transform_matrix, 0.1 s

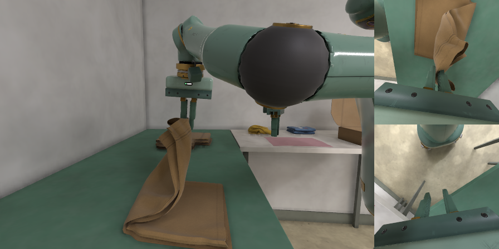R 417 -118 123, 0 0 -100, -1 100 0, 30. L 565 286 193, 14 -12 -98, 90 42 8, 8. Base. Camera 281 741 259, 53 -84 -12, -85 -53 -1
right matrix: -1.000 -0.008 -0.003 0.417 -0.008 1.000 0.000 -0.118 0.003 0.000 -1.000 0.123; gripper: 0.030
left matrix: -0.406 0.903 0.142 0.565 0.898 0.423 -0.122 0.286 -0.170 0.078 -0.982 0.193; gripper: 0.008
base: 0.000 0.000 0.000

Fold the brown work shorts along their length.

right matrix: -1.000 -0.009 -0.001 0.416 -0.009 1.000 -0.001 -0.118 0.001 -0.001 -1.000 0.124
left matrix: -0.405 0.903 0.145 0.574 0.898 0.423 -0.121 0.288 -0.170 0.081 -0.982 0.194; gripper: 0.005
base: -0.008 -0.001 0.000
